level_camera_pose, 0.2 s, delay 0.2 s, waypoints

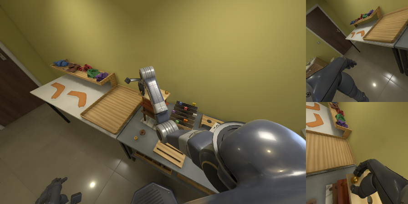R -75 475 562, 1 100 0, -29 0 96, 32, tips 14 23 124, 24 70 126, 6 70 125, -10 41 63, -22 40 57. L -380 606 28, -9 99 10, 67 13 -73, 96, tips 15 12 123, 21 -106 124, 4 -106 125, -13 -107 122, -28 -104 102. Base. Head -26 46. Camera 860, 0 72 70, 100 0 0
R481619390501600500471500596032t500500500i500500500m500500500r500500500l500500500 L405652257491599510567513427096t500500500i500500500m500500500r500500500l500500500 B500500500 E500500

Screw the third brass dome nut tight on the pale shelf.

R481619390500600500435501576032r500500501 L405651257
